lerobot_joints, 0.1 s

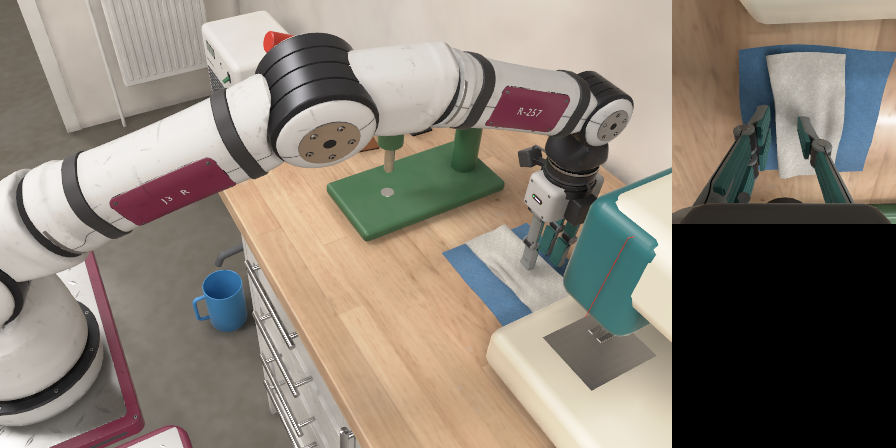R joints 20 62 19 51 -18 69 88, 946 -146 30, 0 1 -100, -100 4 0, 30. Torso joints 424. Camera 411 -546 668, 32 64 -69, 89 -45 -1
{"j1.pos": 19.9, "j2.pos": 61.8, "j3.pos": 19.0, "j4.pos": 51.1, "j5.pos": -17.6, "j6.pos": 69.5, "j7.pos": 88.3, "grip.pos": 25, "t1.pos": 423.8}

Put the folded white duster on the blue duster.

{"j1.pos": 19.7, "j2.pos": 60.5, "j3.pos": 19.0, "j4.pos": 50.1, "j5.pos": -17.1, "j6.pos": 71.6, "j7.pos": 87.9, "grip.pos": 25, "t1.pos": 423.8}
